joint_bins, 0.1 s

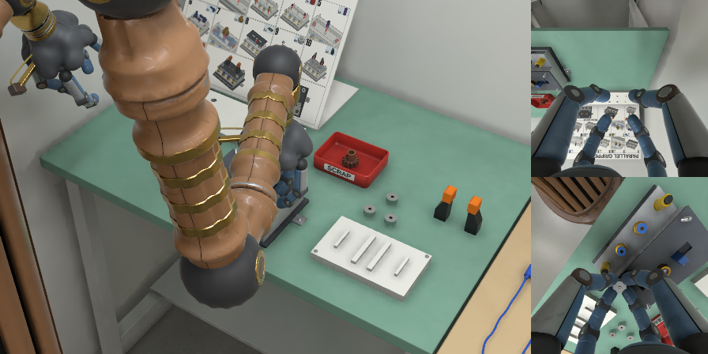R joints 69 9 -100 102 10 -99 29, 495 -66 77, 0 2 -100, 100 7 0, 17, tips 0 -18 177, 19 -1 177, 1 19 178, -19 -1 178. L joints 9 -37 3 144 3 -79 -48, 380 304 221, 46 7 -88, -72 61 -33, 50, tips 0 35 179, 35 0 179, 0 -35 179, -34 0 179. Torso joints 645. Base. Camera -348 -800 1102, 56 50 -66, 67 -74 0

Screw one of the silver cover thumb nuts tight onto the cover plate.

136 123 124 128 123 127 162 3 128 128 128 128 128 128 128 128 128 128 128 128 128 128 128 128 128 128 128 64 128 128 128 128 128 128 128 128 128 128 128 128 128 128 128 128
